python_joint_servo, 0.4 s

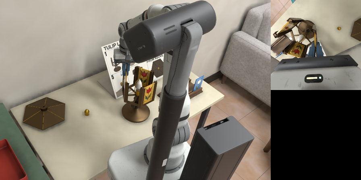R joints 2 6 122 0 51 18, 456 -16 1016, 1 -1 -100, 33 94 0, 4. Torso joints 479. Base. Camera -428 477 1826, 63 -40 -67, -47 -88 8
arm.servo_j([0.036, 0.113, 2.135, -0.007, 0.887, 0.306])
arm.gripper.move(0.004)
torso.move(0.479)
base.move(0.000, 0.000, 0.000)

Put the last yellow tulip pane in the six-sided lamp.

arm.servo_j([0.033, 0.166, 2.176, 0.000, 0.801, 0.304])
base.move(0.000, 0.000, -0.001)
